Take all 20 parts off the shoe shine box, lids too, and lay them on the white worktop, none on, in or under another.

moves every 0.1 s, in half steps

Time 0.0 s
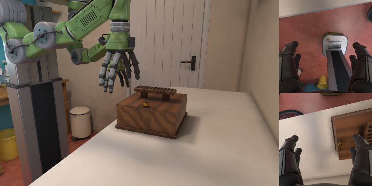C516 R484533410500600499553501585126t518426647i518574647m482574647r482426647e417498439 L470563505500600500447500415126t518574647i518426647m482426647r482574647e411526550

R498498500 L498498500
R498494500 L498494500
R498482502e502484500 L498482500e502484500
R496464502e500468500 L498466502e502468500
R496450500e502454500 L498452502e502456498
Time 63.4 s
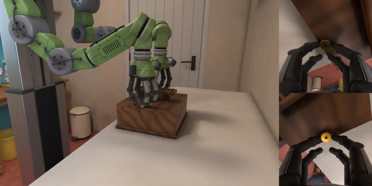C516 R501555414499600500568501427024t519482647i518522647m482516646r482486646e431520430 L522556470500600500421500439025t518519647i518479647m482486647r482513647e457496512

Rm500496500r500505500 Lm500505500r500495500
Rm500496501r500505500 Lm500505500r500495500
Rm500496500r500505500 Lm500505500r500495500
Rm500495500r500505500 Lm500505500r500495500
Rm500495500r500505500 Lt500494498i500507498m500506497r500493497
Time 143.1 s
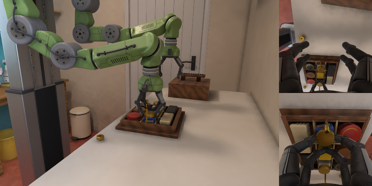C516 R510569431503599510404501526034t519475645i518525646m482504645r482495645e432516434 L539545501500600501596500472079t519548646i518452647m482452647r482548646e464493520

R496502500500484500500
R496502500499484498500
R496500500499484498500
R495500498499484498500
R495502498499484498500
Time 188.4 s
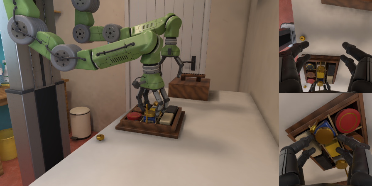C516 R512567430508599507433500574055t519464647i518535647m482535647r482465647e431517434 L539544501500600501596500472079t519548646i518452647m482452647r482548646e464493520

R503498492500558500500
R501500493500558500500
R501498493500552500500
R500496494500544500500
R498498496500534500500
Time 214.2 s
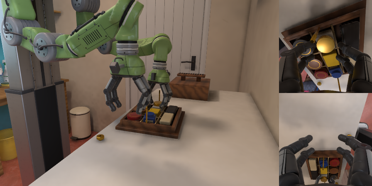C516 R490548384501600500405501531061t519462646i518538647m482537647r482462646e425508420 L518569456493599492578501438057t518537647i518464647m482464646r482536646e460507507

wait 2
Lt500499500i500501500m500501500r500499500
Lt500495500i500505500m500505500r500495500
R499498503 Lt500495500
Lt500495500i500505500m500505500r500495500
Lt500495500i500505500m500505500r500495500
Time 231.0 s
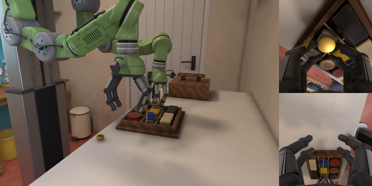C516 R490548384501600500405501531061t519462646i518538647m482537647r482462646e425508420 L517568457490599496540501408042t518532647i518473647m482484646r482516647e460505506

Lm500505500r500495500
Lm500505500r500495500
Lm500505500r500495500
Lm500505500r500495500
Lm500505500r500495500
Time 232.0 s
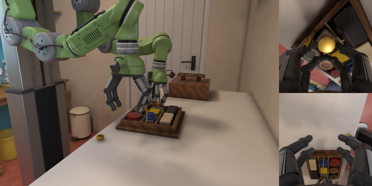C516 R490548384501600500405501531061t519462646i518538647m482537647r482462646e425508420 L517568457490599496548501412037t518529646i518476646m482495645r482505645e460506506

L501496497499466498500t500483495i500524492m500520489r500479489
L501496497500462500500
L502496499500462500500
L502496499500464500500
L504498498500464500500
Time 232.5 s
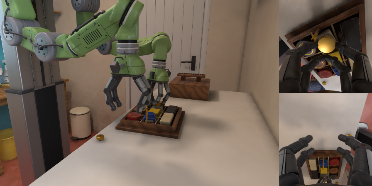C516 R490548384501600500405501531061t519462646i518538647m482537647r482462646e425508420 L517568456492599493575501434037t518529646i518476646m482495645r482505646e459508507

L504500498500462500500
L504500498500462500500
L504498498499464498500
L502496499499464498500
L502496499500462500500
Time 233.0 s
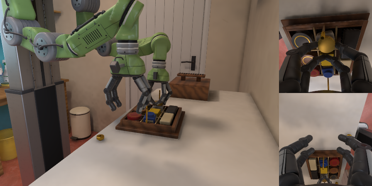C516 R490547384501600500405501531061t519462646i518538647m482537647r482462646e425508420 L519568456496599491593500463037t518529646i518476646m482495645r482505646e459510507

L503498501500462500500
L504498500500464500500
L504498500500464500500
L504498500500462500500
L503498501499462498500
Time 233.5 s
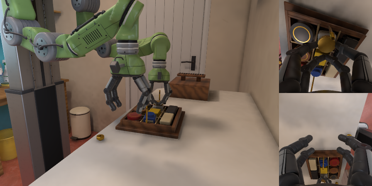C516 R490548384501600500405501531061t519462646i518538647m482537647r482462646e425508420 L520568455499599490600501498036t518529646i518476646m482495645r482505646e459512507

L503498503499464498500
L505498502500464500500
L505498502500464500500
L503498503500464500500
L503500503500464500500
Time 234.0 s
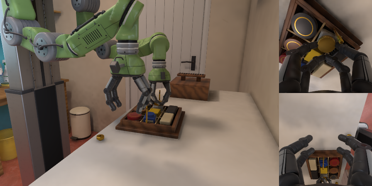C516 R490548384501600500405501531061t519462646i518538647m482537647r482462646e425508420 L521568456502599490595501531036t518529646i518476646m482495645r482505646e458513508

L503500503500462500500
L503498503502462499500
L503498503502464499500
L503498503499468498500
L502498504500474500500
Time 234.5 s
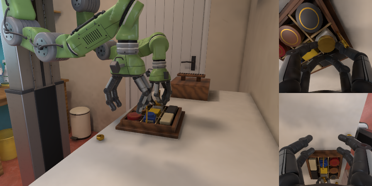C516 R490548384501600500405501531061t519462646i518538647m482537647r482462646e425508420 L522568456506599492580500560036t518529646i518476646m482495645r482505646e458514507

L500498504500480500500
L500498504500486500500
L499498503
hold
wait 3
L498498501
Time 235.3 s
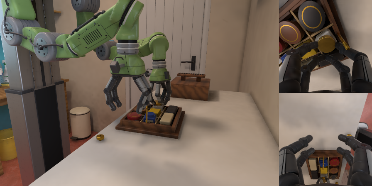C516 R490548384501600500405501531061t519462646i518538647m482537647r482462646e425508420 L522568456506600492575500566036t518529646i518476646m482495645r482505646e458515507

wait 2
L498498501t500485496i500522492m500519490r500480489
Lt500492498i500511497m500510495r500490495
Lt500501500i500500501m500501500r500500501
Li500499500m500499500r500501500
Lt500501500i500499500m500499500r500501500
Lt500502500i500499499m500498499r500502499
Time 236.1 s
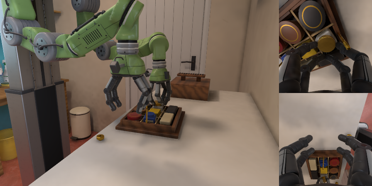C516 R490548384501600500405501531061t519462646i518538647m482537647r482462646e425508420 L522568456506600492575500566040t518531646i518474647m482493646r482507647e458515507

Lt500503499i500497499m500497499r500503499
Lt500509500i500491499m500486500r500514500
Lt500510500i500489500m500477501r500522501
Lt500506501i500493501m500477502r500523501
Lt500501500i500499500
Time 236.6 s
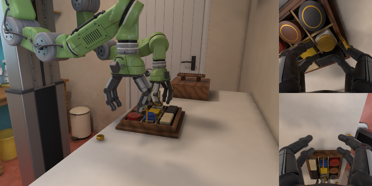C516 R490548384501600500405501531061t519462646i518538647m482537647r482462646e425508420 L522567456506600492575500566061t518541646i518464646m482472647r482527647e458515507

Lt500497500i500501500m500493500
Lt500496500
Lt500496500
Lt500497500m500499500
L498500501500508500500t500498500
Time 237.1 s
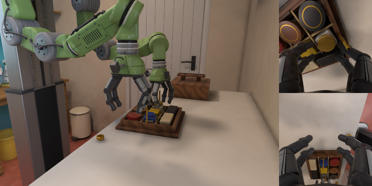C516 R490548384501600500405501531061t519462646i518538647m482537647r482462646e425508420 L522567456506600492575500566055t518536647i518465646m482466647r482534647e458515507

L497500499500520500500
L495498498500536500500
L493498499500550500500
L491500499500556500500
L489500500498558501500
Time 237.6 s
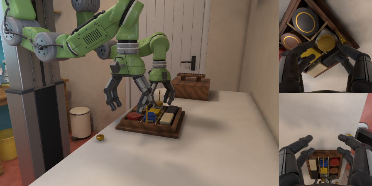C516 R490548384501600500405501531061t519462646i518538647m482537647r482462646e425508420 L521568455503600491593500536055t518535647i518465646m482465647r482535647e458514507

L489500500498560501500
L489500500500560500500
L490500502500558500500
L492498501499558498500
L491500504500558500500
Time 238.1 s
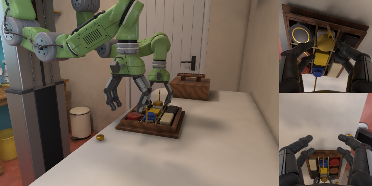C516 R490548384501600500405501531061t519462646i518538647m482537647r482462646e425508420 L520568455498599490598500482055t518535647i518465646m482465647r482535647e459512507

L491500504500558500500
L491498504500558500500
L490498506500560500500
L492498506500560500500
L492500507498558501500
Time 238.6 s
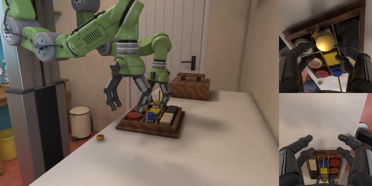C516 R490548384501600500405501531061t519462646i518538647m482537647r482462646e425508420 L518568455493599493578501437055t518535647i518465646m482465647r482535647e460509506

L494498507498554501500
L494498507500546500500
L496498506500536500500
L498498505500528500500
L498500505500518500500
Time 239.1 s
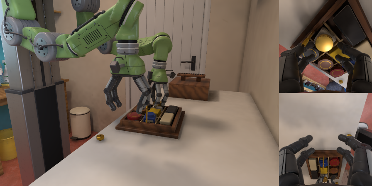C516 R490548384501600500405501531061t519462646i518538647m482537647r482462646e425508420 L517568457490599496543500410055t518535647i518465646m482465647r482535647e460507506

hold
hold
Lm500501500r500499500
Lt500495500i500505500m500505500r500495500
hold
Lt500495500i500505500m500505500r500495500
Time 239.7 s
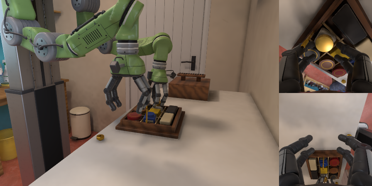C516 R490548384501600500405501531061t519462646i518538647m482537647r482462646e425508420 L517568457490599496540501408048t518532647i518468647m482469647r482531647e460507506

Lt500495500i500505500m500505500r500495500
Lt500495500i500500501m500505500r500495500
Lt500495500i500499500m500505500r500495500
Lt500495500m500505500r500495500
Lt500495500m500505500r500495500
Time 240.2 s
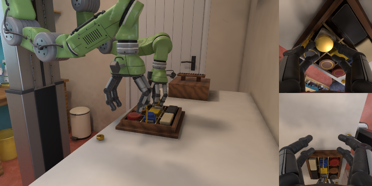C516 R490548384501600500405501531061t519462646i518538647m482537647r482462646e425508420 L517568457490599496540501408041t518525647i518468647m482476647r482524647e460507506

Lt500501500m500505500r500495500
Lm500505500r500495500
Lm500505500r500495500
Lm500505500r500495500
Lm500505500r500495500
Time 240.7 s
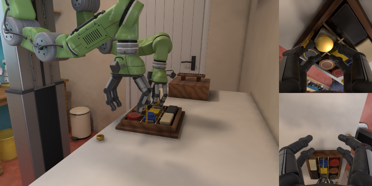C516 R490547384501600500405501531061t519462646i518538647m482537647r482462646e425508420 L517568457490599496540501408042t518526647i518468647m482483647r482517647e460507506

Lt500499500m500505500r500495500
Lm500505500r500495500
Lm500505500r500494500
Lm500506500r500494500
Lm500506500r500494500
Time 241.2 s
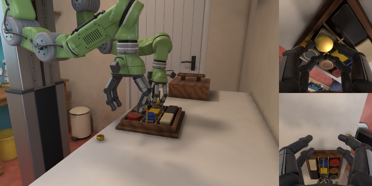C516 R490548384501600500405501531061t519462646i518538647m482537647r482462646e425508420 L517568457490599496540501408041t518525647i518468647m482491647r482509647e460507506

Lt500499500m500503500r500497500
Lt500492498i500511498m500509496r500491496
L498498501500494500500t500485495i500520495m500517490r500483490
L498498501500486500500t500482494i500525493m500522487r500478487
L500496500499476498500
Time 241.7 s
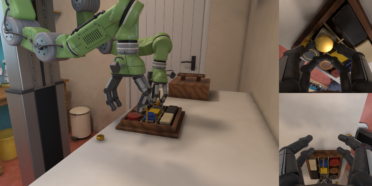C516 R490548384501600500405501531061t519462646i518538647m482537647r482462646e425508420 L517568457490599496544501410036t518523646i518470646m482495646r482505646e460507506

L502498499499468498500r500479488
L501498497500464500500
L501498497500464500500
L501498497500464500500
L501498497500462500500
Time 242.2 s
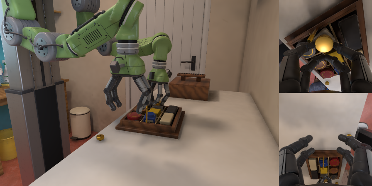C516 R490548384501600500405501531061t519462646i518538647m482537647r482462646e425508420 L518568456492599493570500429036t518522646i518471646m482495646r482505646e460509507

L501498497500462500500
L502498499500462500500
L502500499500462500500
L502500499500464500500
L503500501500464500500
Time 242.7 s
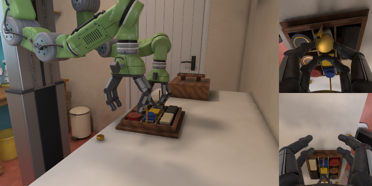C516 R490548384501600500405501531061t519462646i518538647m482537647r482462646e425508420 L519568455495599491590500457035t518522646i518471646m482495646r482505646e459511507

L503498501500462500500
L501498502500462500500
L503498501500464500500
L503498503500464500500
L503496503500462500500
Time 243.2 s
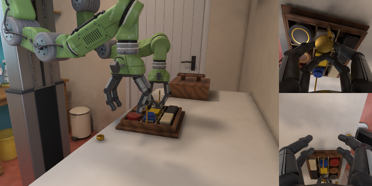C516 R490548384501600500405501531061t519462646i518538647m482537647r482462646e425508420 L520568455499599490599500490035t518522646i518471646m482495646r482505646e459513507

L503498501500462500500
L502500499500464500500
L503498501500464500500
L503498503500462500500
L503498503500462500500
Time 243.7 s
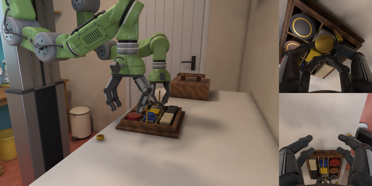C516 R490548384501600500405501531061t519462646i518538647m482537647r482462646e425508420 L521568455502599490597500525035t518522646i518471646m482495646r482505646e458515507

L503498503500464500500
L502498504500464500500
L502498504500462500500
L502496504500466500500
L502496504500470500500
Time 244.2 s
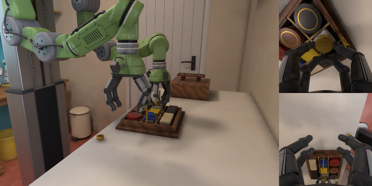C516 R490548384501600500405501531061t519462646i518538647m482537647r482462646e425508420 L522568456505599491585500553035t518522646i518471646m482495646r482505646e458516507

L500498504500476500500
L500500504500482500500
L499500503500490500500
hold
hold
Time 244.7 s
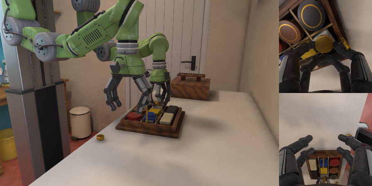C516 R490548384501600500405501531061t519462646i518538647m482537647r482462646e425508420 L523568456507599492575500566035t518522646i518471646m482495646r482505646e458516507

Lt500489496i500517495m500515492r500485492
Lt500497499i500505499m500505498r500495498
Lt500501500i500499500m500499500r500501500
Lt500501500i500499500m500499500r500501500
Lt500501500i500498500m500499500r500502500
Lt500502500i500498500m500498500r500502500
Lt500506500i500494500m500492500r500508500
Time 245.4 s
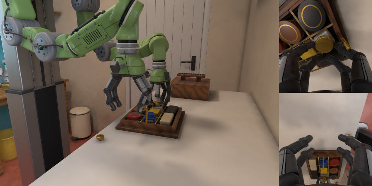C516 R490548384501600500405501531061t519462646i518538647m482537647r482462646e425508420 L522568456506599492575500566042t518526647i518468646m482491646r482508646e458516507

Lt500512500i500489500m500480500r500519500
Lt500512500i500488500m500475500r500525500
Lt500506500i500493500
Lt501500500i500499500r500511500
Lt500497500i500503500m500496500
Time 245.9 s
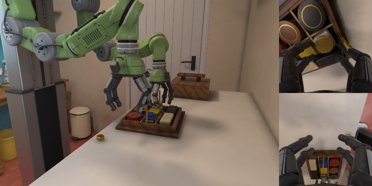C516 R490548384501600500405501531061t519462646i518538647m482537647r482462646e425508420 L522568456507599492575500566063t519537647i518457647m482466646r482534646e458516507

Li500504500
Li500505500
L497498503500502500500i500505500
L496498502500514500500i500505500
L496500500500528500500i500503500
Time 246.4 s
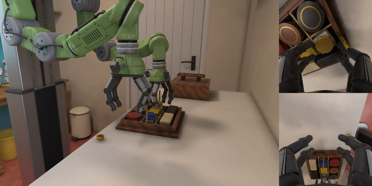C516 R490548384501600500405501531061t519462646i518538647m482537647r482462646e425508420 L522568456506599492579500561055t518535647i518464647m482465646r482534646e458516507

L493500499500544500500
L491498499500554500500
L491498499500558500500
L491498499500558500500
L489498500498560501500
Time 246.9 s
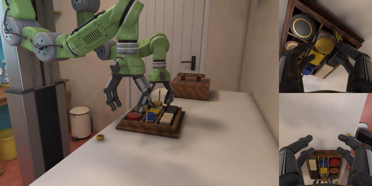C516 R490548384501600500405501531061t519462646i518538647m482537647r482462646e425508420 L520568455501600490599500515054t518535647i518465647m482465646r482534646e458515507

L489500500500560500500
L492498501500558500500
L491498504500558500500
L491498504500558500500e504484498
L489500505500558500500
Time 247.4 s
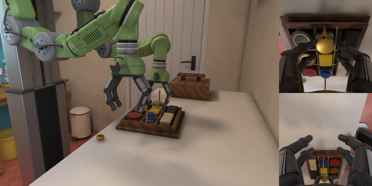C516 R490547384501600500405501531061t519462646i518538647m482537647r482462646e425507420 L519568455496600491592501461054t518535647i518465647m482465646r482534646e459512507

L489500505498558501500
L490500506498558501500
L493500509500560500500
L495500509500558500500
L494498507500550500500
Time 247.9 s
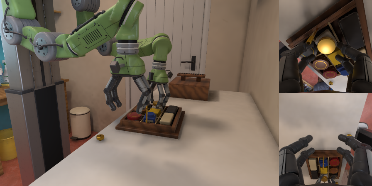C516 R490548384501600500405501531061t519462646i518538647m482537647r482462646e425507420 L517569456491599494559501419054t518535647i518465647m482465646r482534646e460509506

L496498506499542498500
L496498506500532500500
L495498504500522500500
L496498502500512500500
hold
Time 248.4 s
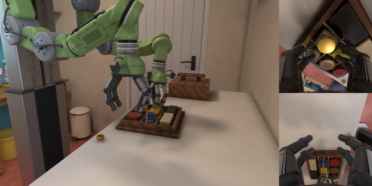C516 R490547384501600500405501531061t519462646i518538647m482537647r482462646e425507420 L516568457490599496540501408054t518535647i518465647m482465646r482534646e460508506

hold
L499498503t500497500i500503500m500503500r500497500
L499496503t500495500i500505500m500505500r500495500
L499496503t500495500i500505500
Lt500495500i500505500m500505500r500495500
Lt500495500i500505500m500505500r500495500
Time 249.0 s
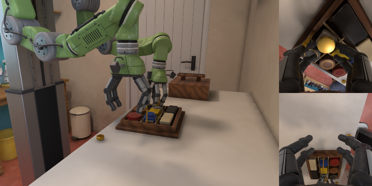C516 R490548384501600500405501531061t519462646i518538647m482537647r482462646e425507420 L517568457490599496540501408043t518529647i518470647m482471646r482529647e460508506

Lt501500500i500505500m500505500r500495500
Lt500501500i500505500m500505500r500495500
Li500500499m500505500r500495500
Li500499500m500505500r500495500
Lm500505500r500495500
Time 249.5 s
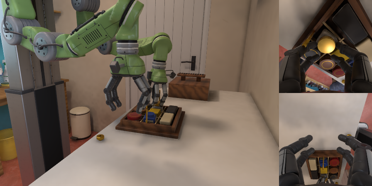C516 R490547384501600500405501531061t519462646i518538647m482537647r482462646e425507420 L517568457490599496540501408042t518530647i518472647m482478646r482521647e460508506

Lm500505500r500495500
Lm500505500r500495500
Lm500505500r500495500
L499498503500498500500m500505500r500495500
L499498503500492500500m500505500r500495500
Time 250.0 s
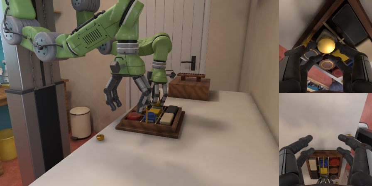C516 R490548384501600500405501531061t519462646i518538647m482537647r482462646e425507420 L517568457490599496541501409042t518530647i518472647m482486646r482514647e460508506

L501498502500482500500m500505500r500495500
L500498500500472500500m500505500r500495500
L501498497499466498500m500505500r500495500
L501498497499464498500m500505500r500495500
L502498499500464500500m500505500r500495500
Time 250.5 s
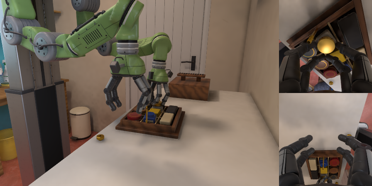C516 R490548384501600500405501531061t519462646i518538647m482537647r482462646e425507420 L517568456492599494564500424042t518530647i518472647m482493647r482507647e460509507

L502498499500462500500t500493499i500509498m500507497r500493497
L501500497500462500500t500486496i500519494m500515491r500484491
L501500497500462500500t500481494i500525491m500522487r500478487
L502498499500464500500i500523492
L502498499500464500500i500523492
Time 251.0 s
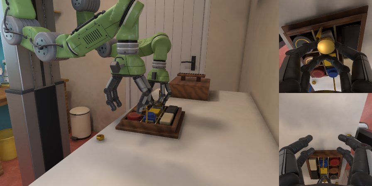C516 R490548384501600500405501531061t519462646i518538647m482537647r482462646e425507420 L518568456494599491587501450035t518527646i518475646m482495646r482505646e459511507

L502500499500462500500
L504498498500462500500
L503498501500464500500
L503500501500464500500
L504500500500462500500
